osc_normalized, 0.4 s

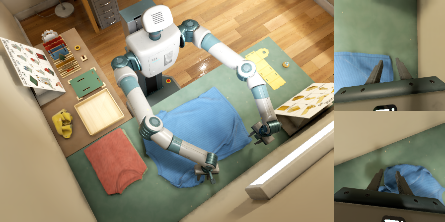R 835 -174 63, 21 -13 -97, -50 -86 1, 46. L 822 236 61, 0 0 -100, 100 -1 1, 46. Base. Camera 794 -418 1452, -29 20 -94, 55 83 1

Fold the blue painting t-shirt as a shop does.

[0.046, -0.011, -0.210, 0.000, 0.000, 0.000, 0.28, 0.014, 0.000, -0.213, 0.000, 0.000, 0.000, 0.28, 0.000, 0.000, 0.000]
